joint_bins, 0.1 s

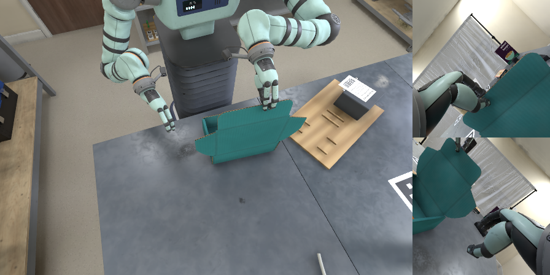R joints 5 28 0 142 42 -81 38, 444 -238 932, 46 8 -88, 87 17 47, 40, tips 12 13 104, 18 66 105, 3 65 105. L joints 71 32 -53 117 46 -116 109, 549 15 1040, 52 -4 -85, -85 6 -52, 0, tips 13 -31 104, 18 -41 105, 4 -43 105. Torso joints 228. Base. Camera 811 -233 1483, -45 14 -88, 33 94 -2

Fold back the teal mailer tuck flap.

128 128 128 128 128 128 128 128 128 128 128 128 128 128 128 128 128 126 129 124 131 116 130 130 1 128 128 128 128 128 128 128 128 128 128 128 128 128
